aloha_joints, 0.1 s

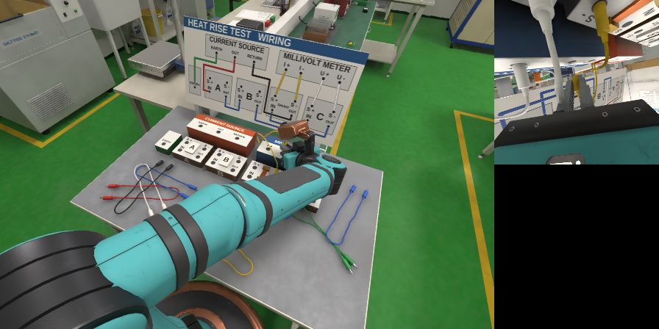R joints 35 -4 123 78 60 -111, 645 -183 920, 77 49 -40, -54 84 0, 12. Camera 67 -167 1484, 64 13 -76, 21 -98 2
[0.616, -0.075, 2.148, 1.355, 1.047, -1.936, 0.11]

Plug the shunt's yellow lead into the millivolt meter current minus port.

[0.618, -0.072, 2.157, 1.361, 1.046, -1.950, 0.00]
